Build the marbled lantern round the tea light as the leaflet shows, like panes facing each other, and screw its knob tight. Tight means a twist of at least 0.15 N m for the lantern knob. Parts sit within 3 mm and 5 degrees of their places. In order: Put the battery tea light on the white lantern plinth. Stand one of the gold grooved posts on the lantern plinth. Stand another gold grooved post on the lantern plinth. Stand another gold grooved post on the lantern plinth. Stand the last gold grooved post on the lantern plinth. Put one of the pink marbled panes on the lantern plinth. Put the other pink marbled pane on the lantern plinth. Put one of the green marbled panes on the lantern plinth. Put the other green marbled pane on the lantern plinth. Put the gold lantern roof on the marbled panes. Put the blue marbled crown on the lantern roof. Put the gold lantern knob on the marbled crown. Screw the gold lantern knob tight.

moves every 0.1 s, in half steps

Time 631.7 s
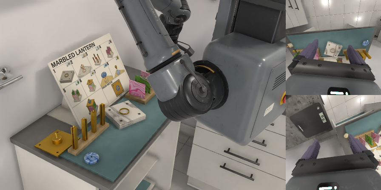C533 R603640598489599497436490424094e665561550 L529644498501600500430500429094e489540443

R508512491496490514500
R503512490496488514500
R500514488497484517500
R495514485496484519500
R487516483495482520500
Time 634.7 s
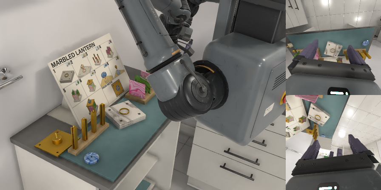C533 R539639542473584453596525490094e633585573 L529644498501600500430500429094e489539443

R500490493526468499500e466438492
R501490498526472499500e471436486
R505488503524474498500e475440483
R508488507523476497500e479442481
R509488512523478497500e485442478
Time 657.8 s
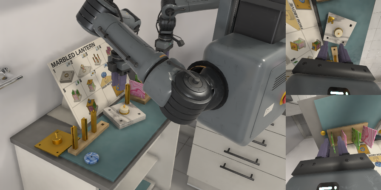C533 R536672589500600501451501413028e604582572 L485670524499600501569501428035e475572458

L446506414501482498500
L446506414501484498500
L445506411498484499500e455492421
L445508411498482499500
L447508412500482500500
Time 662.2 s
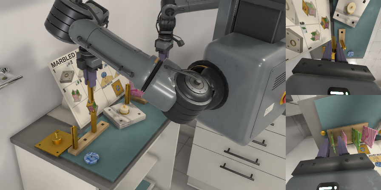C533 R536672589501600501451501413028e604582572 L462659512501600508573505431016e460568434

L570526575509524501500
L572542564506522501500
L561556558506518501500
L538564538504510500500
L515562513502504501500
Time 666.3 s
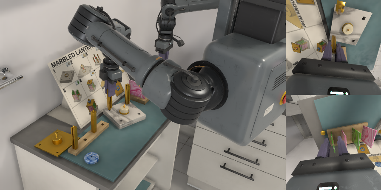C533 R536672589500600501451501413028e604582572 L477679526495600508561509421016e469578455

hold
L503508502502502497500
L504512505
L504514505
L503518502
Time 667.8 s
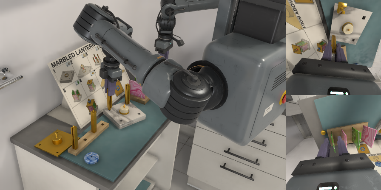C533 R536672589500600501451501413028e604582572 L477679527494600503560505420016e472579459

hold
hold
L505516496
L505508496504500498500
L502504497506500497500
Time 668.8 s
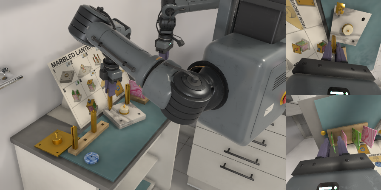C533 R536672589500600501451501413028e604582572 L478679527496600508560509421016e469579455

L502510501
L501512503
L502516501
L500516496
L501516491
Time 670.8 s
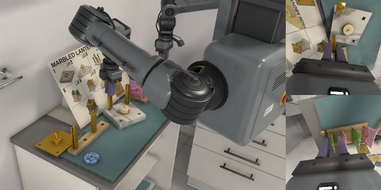C533 R536672589500600501451501413028e604582572 L477679527496600508560509421016e469579456

L503502499504500498500
L502502501
hold
hold
L500506500
L500512500499500502500
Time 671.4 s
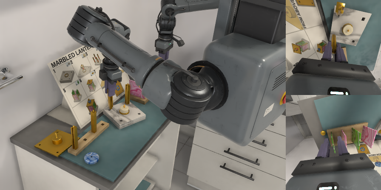C533 R536672589500600501451501413028e604582572 L477679527497600509560509420016e469579455

L500514500
L499518497
L498518492
L498518487
L496518484
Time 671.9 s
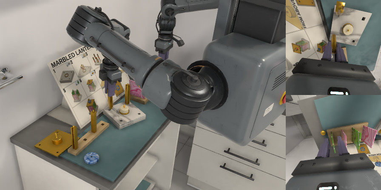C533 R536672589500600501451501413028e604582572 L477679526496599510560510420016e468579454

L497518482
hold
L501520491
L502520501488500500500
L506522510484500500500
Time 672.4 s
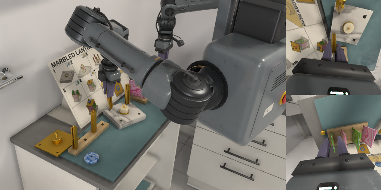C533 R536672589500600501451501413028e604582572 L476679526496600508560509420016e468579455

hold
L508524502497500501500
hold
hold
L506516497503500499500
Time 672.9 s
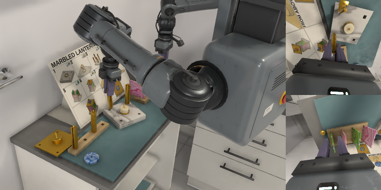C533 R536672589500600501451501413028e604582572 L476679527495600502560505420016e472579459

L507508495505500499500
L506504497508502498500
L505500499509502496500
L506500501507500495500
L500500500
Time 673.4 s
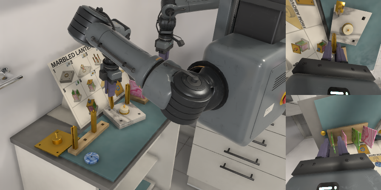C533 R536672589500600501451501413028e604582572 L477679527496600508560509420016e469579455

hold
hold
L498496499498500503500
L497494498494500506500
L497494498493498508500
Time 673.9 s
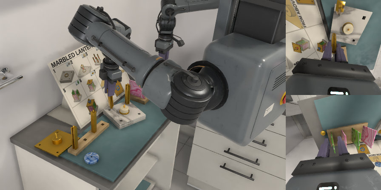C533 R536672589500600501451501413028e604582572 L477679526494600507560509420016e470578456

L498494496493498508500
hold
L498498499499500502500
L500500500
hold
hold
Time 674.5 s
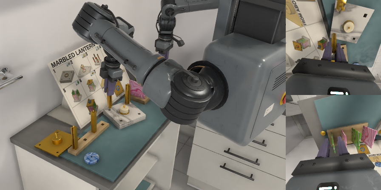C533 R536672589500600501451501413028e604582572 L476678526490599504560509421016e472577458

hold
L498506499
L498512499
L498512499
L500506500
L499506495
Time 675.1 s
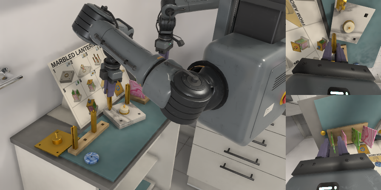C533 R536672589500600501451501413028e604582572 L476679526491599504560509421016e471578458

L498508487
L497508485
L498508483
L499510490
L499508497496500500500
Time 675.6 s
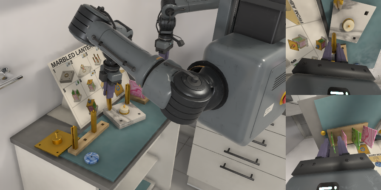C533 R536672589500600501451501413028e604582572 L476680524490599505560510421016e469578456

L501506505488500500500
L503506511486500501500
L504504509
L502502504497500501500
hold
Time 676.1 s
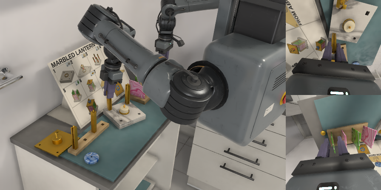C533 R536672589500600501451501413028e604582572 L476681525489599498560505420016e475580462

hold
L501504505494500499500
L500506512488500500500
L499508509
L500508504
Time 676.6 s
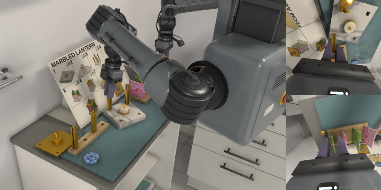C533 R536672589500600501451501413028e604582572 L476682527489599491560500420016e480582467

hold
L499508502
hold
hold
L499508502502500501518
hold
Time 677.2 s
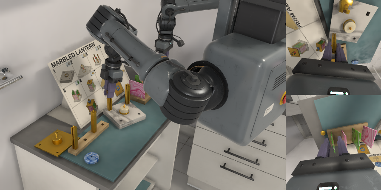C533 R536673589500600501451501413028e604582572 L476682527489599491560499420016e480582467

hold
hold
hold
hold
hold
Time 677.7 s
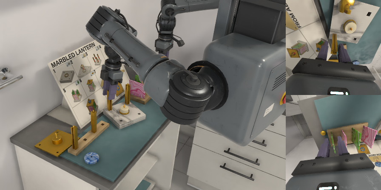C533 R536672589500600501451501413028e604582572 L476683527489599492560500420034e479582467

hold
hold
hold
hold
hold
L499472497
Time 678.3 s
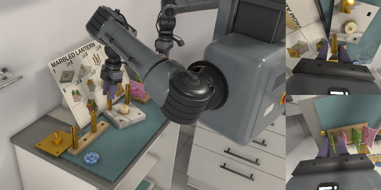C533 R536672589500600501451501413028e604582572 L476683527489599492560500420034e479582467

L498442492
L490440469504492498500
L483456442506480494500
L475478419507472495500
L472500408508468493500
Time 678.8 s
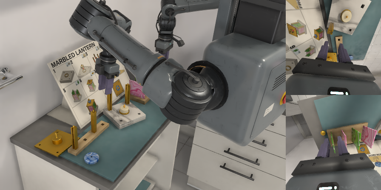C533 R536672589500600501451501413028e604582572 L472671515492600495570502429034e468573452

L473508402508468491500
L475508403508468491500e443504391
L478508418507472492500e461504408
L482508439503480495500
L490506469502490497500
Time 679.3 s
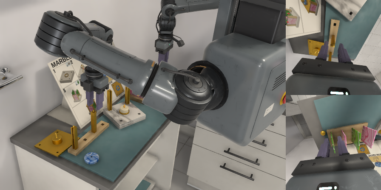C533 R536673589500600501451501413028e604582572 L466673492500600501587501450034e454575425

hold
hold
hold
L497520501497498501500
L496540502
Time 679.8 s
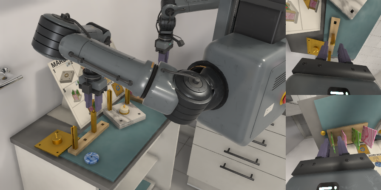C533 R536672589500600501451501413028e604582572 L465675491500600501588500452034e454576425

L498544503
L499536502
L502524501
L502512501
L500506500
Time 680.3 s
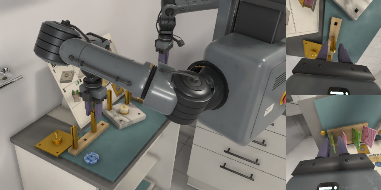C533 R536672589500600501451501413028e604582572 L465683492500600500588500452034e453581427

L498502499
hold
L500498500500500500466
hold
L500500500
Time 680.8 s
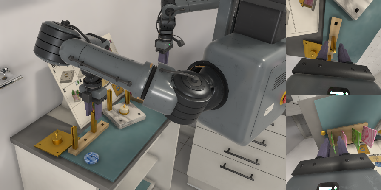C533 R536672589500600501451501413028e604582572 L465683492500600500588500452034e453581427

hold
hold
hold
hold
hold
L502478501
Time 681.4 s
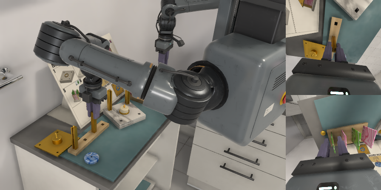C533 R536672589500600501451501413028e604582572 L465683492500600500588500452016e453581427

L508458502500504500500
L529456517504514500500
L555466532507526500500
L567476541507532500500
L569482544509532501500e517484535
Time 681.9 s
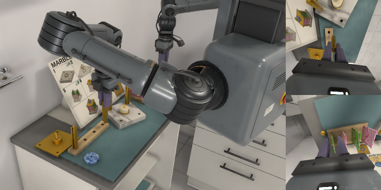C533 R536672589500600501451501413028e604582572 L477673499500600505576503435016e456576430

L569488544511532502500e519486536
L566496542509532501500e517492535
L552510530507524500500
L533522519504514500500
L514522508
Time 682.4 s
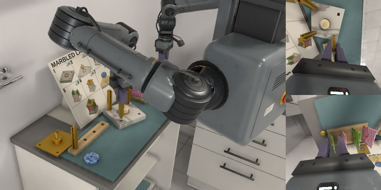C533 R536672589500600501451501413028e604582572 L491676507501599512560508421016e460575439

L503514502
hold
hold
hold
L497504501501502498500
L497508501
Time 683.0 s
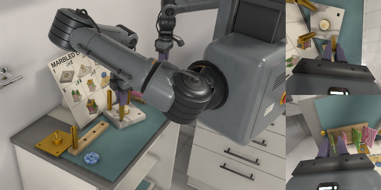C533 R536672589500600501451501413028e604582572 L491677507502599512560508420016e459577440

L498510499
L499508497
L499504495
L500504488
L497504485
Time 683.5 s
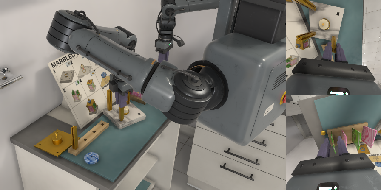C533 R536672589500600501451501413028e604582572 L491678506502599513560509420016e459577439

L496504486
L498504492
L499506497
L499506506490500501500
L502506513485500503500
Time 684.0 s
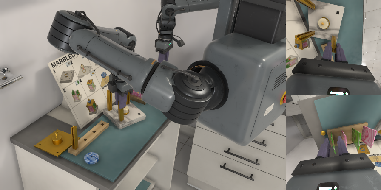C533 R536672589500600501451501413028e604582572 L490679506502600509560506420016e459578439

L501504510
hold
hold
hold
L500502507492500502500
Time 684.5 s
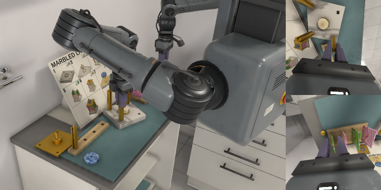C533 R536672589500600501451501413028e604582572 L491680507501600506560504420016e461578443

L501506510487500502500
L501508505492500502500
L500508500
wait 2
L500504500500500500519
hold
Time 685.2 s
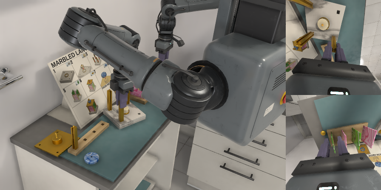C533 R536672589500600501451501413028e604582572 L491681508500600500560500420016e464578448

hold
hold
hold
hold
hold
hold
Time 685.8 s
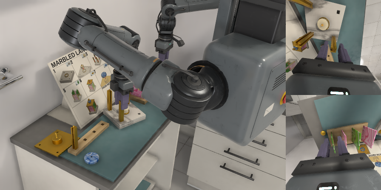C533 R536672589500600501451501413028e604582572 L491682508500600500560500420035e464579448

L498472499
L495446497500498500500
L479444481500494500500
L462458457500488500500
L445478439500484500500
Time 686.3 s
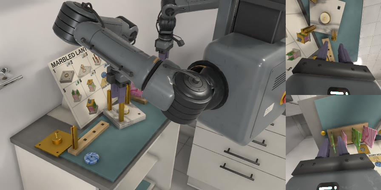C533 R536672589500600501451501413028e604582572 L486671504500600501564501423035e461572440

L435498428500480500500e467494421
L433506424500478500500
L434506423500480500500
L434508425498480499500
L434508430498480499500
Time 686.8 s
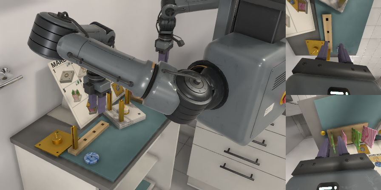C533 R536672589500600501451501413028e604582572 L468671483500600501578500437035e453573417

L431508431500480500500
L431508431500480500500
L443508439499482502500e497508441
L460508456499486502500e501502459
L481504477
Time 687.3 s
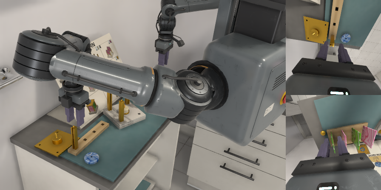C533 R536672589500600501451501413028e604582572 L452673467500600501587500451035e451576398

hold
L500500500500500500500
hold
L499504502
L498520503500498500500
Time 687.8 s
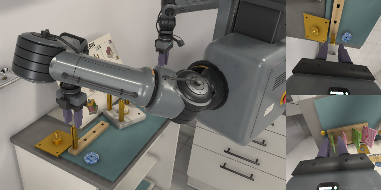C533 R536672589500600501451501413028e604582572 L451674466500600501588500452035e451577398

L497536505500496500500
L500540504
L501534503
L499522502
L497512501
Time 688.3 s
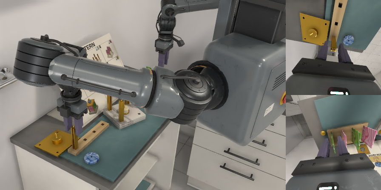C533 R536672589500600501451501413028e604582572 L451683467500600501588500453035e450581401

hold
hold
L500500500500500500466
hold
hold
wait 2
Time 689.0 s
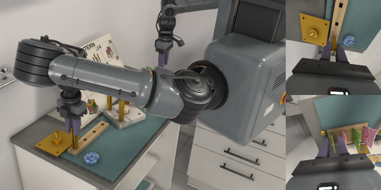C533 R536672589500600501451501413028e604582572 L451683467500600501588500453016e450581401

hold
hold
hold
L501476503
L509456508500502500500
L538460522503508499500
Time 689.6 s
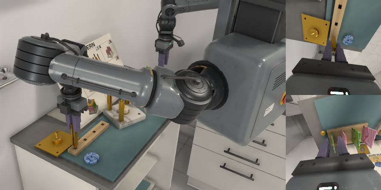C533 R536672589500600501451501413028e604582572 L451678467500600501588500453016e450579400

L570474535503512499500
L585484544503514499500e505482544
L589488549504514500500e508482555
L589490549505516499500e510486559
L589492546504516498500
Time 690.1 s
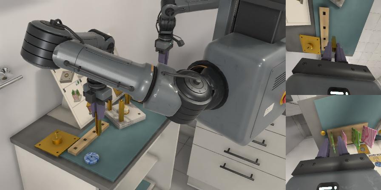C533 R536672589500600501451501413028e604582572 L474674479500600504581502441016e452575413

L583494552504516500500
L578496561504516500500
L573496570504516500500
L568494578504514500500e533492583
L559492582504514500500e536492578
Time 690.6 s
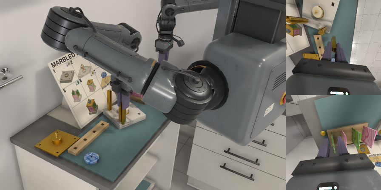C533 R536673589501600501451501413028e604582572 L495672497501600508571505430016e458573435

L551492584506516501500e539496573
L548496585506516501500e541498570
L545502581504514500500
L535514564504510500500
L521524540503506499500
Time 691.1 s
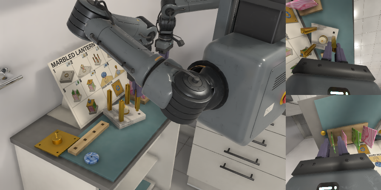C533 R536672589501600501451501413028e604582572 L508673519502599512561508422016e470574454

L511524518502504501500
L503514506
hold
hold
L500500500
hold
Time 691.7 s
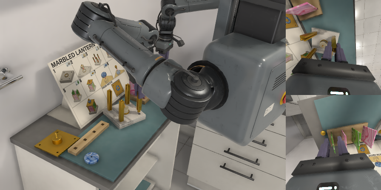C533 R536672589500600501451501413028e604582572 L509676521502599513560509421016e471576457

L500502500
L503506499497500501500
L506512501496500502500
L505512503
L502508501
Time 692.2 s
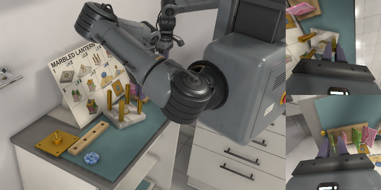C533 R536672589500600501451501413028e604582572 L510678522500599511560508420016e473577459

L500506496
L500508488
L499508486
L500508484
L500508488
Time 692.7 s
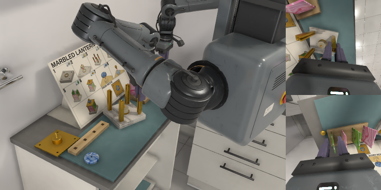C533 R536672589500600501451501413028e604582572 L510679520500599513560510421016e471578457

L501508498
L501508505490500501500
L502506513485500503500
L504504509
L502500504
